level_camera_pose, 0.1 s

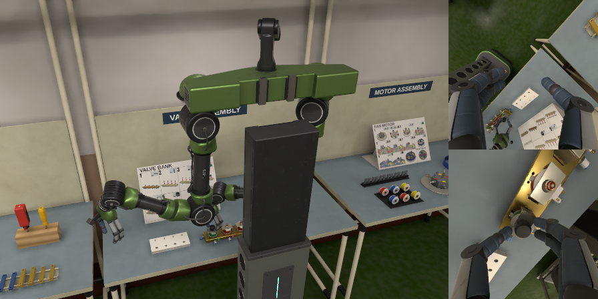R -65 1217 1430, 8 100 -5, 81 -10 -58, 35, tips 0 -27 145, 12 25 146, -12 26 146. L -445 974 1099, 0 100 0, -79 0 61, 60, tips 0 39 145, 12 -38 146, -12 -38 147. Base. Camera 2111, 0 48 88, 100 0 0
R484804608508600495581490442035t500500500i500500500m500500500 L389743525500600500421500561060t500500500i500500500m500500500 B500500500

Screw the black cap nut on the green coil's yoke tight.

R484804608508600497589491456036 Li500501500
